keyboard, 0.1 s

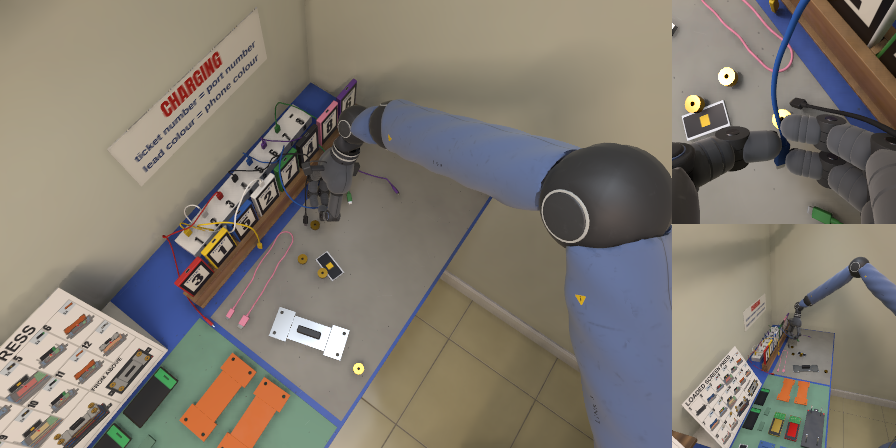R -31 986 415, -30 90 -31, -27 23 94, 1, tips 0 -14 158, 15 7 160, -15 13 161. Base. Camera 1880, 1 94 35, 100 -1 0

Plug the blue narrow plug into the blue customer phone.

> d1 r17 s6 i3 e3 j1 x1 thumb 0 1 0 index 0 -1 -1
